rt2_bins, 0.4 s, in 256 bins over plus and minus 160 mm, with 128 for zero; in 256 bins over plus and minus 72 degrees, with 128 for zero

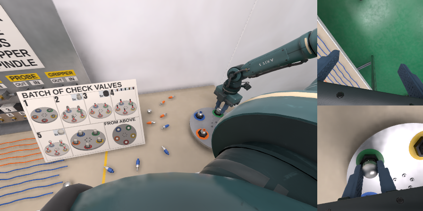R 275 -556 75, 0 0 -100, -99 17 0, 27. L 237 424 265, 0 0 -100, -42 91 0, 110. Base. Head -34 45. Camera 97 -46 531, 59 -40 -70, -56 -83 0

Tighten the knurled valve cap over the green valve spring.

0 128 128 128 128 128 125 205 128 128 128 128 128 128 0 128 128 128 128 128
